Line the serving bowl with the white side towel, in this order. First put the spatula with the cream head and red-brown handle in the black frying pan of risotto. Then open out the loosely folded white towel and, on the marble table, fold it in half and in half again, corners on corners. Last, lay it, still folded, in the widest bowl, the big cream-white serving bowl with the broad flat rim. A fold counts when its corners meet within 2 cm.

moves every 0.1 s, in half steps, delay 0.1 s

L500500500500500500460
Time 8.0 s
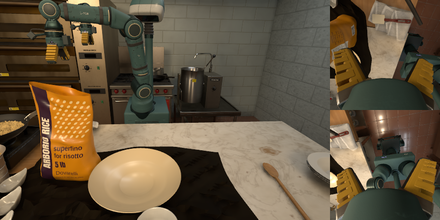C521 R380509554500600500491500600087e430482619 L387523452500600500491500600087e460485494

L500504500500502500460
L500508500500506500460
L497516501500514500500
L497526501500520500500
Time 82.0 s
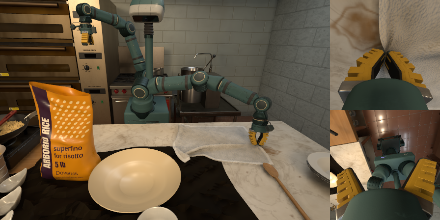C521 R380509554500600500491500600087e430482619 L619616449500599486401502514000e552553505

L515480500510496487500
L523474501509494482500
L535476503504492478500
L545482507499490474500
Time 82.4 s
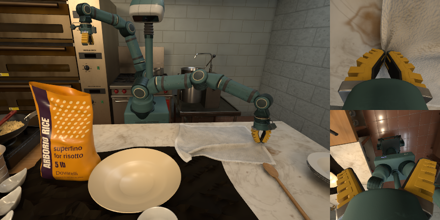C521 R380509554500600500491500600087e430482619 L624612449512599491401513510000e550550502

L554490510491490473500
L558494510488490471500
L558498510485488473500
L555500508484488474500
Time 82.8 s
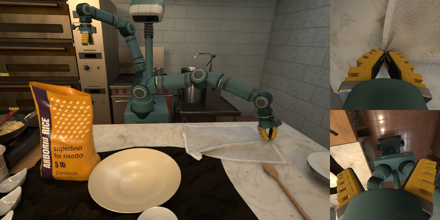C521 R380509554500600500491500600087e430482619 L636610451533593485406533500000e551549505

L548504508486490475500
L540508507489492479500
L526510504491494486500
L516508502495496491532
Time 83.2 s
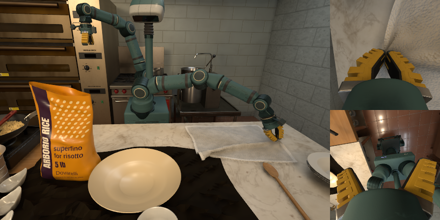C521 R380509554500600500491500600087e430482619 L645612453548585480412547490000e552551507

L506502500498498495500
L503500499
hold
hold
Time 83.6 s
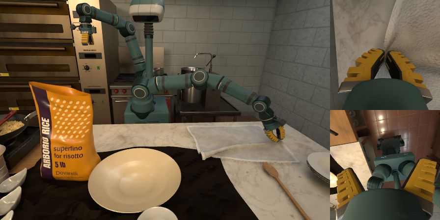C521 R380509554500600500491500600087e430482619 L646612453549585480413548489033e552551507

hold
hold
hold
L503492499
L506480500
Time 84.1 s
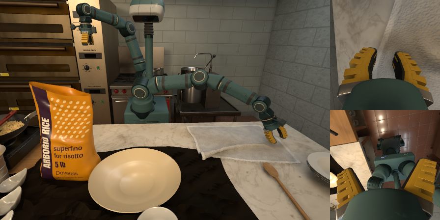C521 R380509554500600500491500600087e430482619 L646611453549585480413548489034e552551507

L507458503
L502440505501500503500
L479436511503500510500
L451448520506500517500e483428521
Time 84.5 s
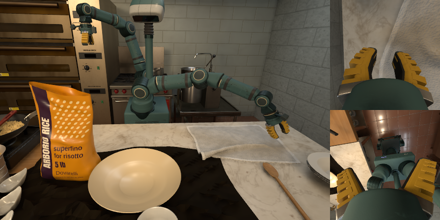C521 R380509554500600500491500600087e430482619 L645600454547586480412545490034e551546508

L428462530508498523500e478416530
L408478537511498528500
L397486539514498531500
L397486539514498531500
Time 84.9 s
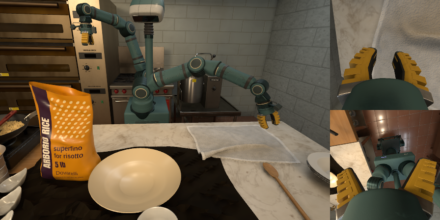C521 R380509554500600500491500600087e430483619 L626594461530595488405529491034e545528515

L397488539513500533500
L397488539513500533500
L397488539512498530500
L397492539509496525507
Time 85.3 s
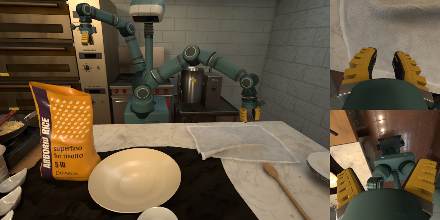C521 R380509554500600500491500600087e430483619 L607591468511599495401511492034e538515522

L399498540506496517500
L398500542505496510500
L398504542502496505500
L396506541501494503500
